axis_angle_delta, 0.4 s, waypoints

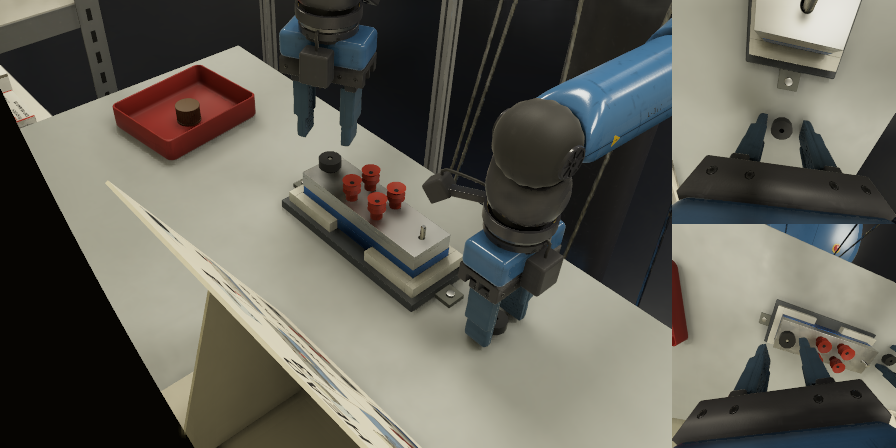R 440 -72 116, 2 1 -100, -46 89 0, 42. L 445 197 16, 0 0 -100, -100 4 0, 46. Base. Camera 920 455 608, -51 -54 -67, -73 68 1

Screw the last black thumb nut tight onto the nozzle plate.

right position: -1.0 -4.5 0.8; rotation: -0.05 0.15 -0.99 3.6; gripper: 6.4
left position: 0.0 0.0 0.0; gripper: 4.1
base: 0.0 0.0 0.0
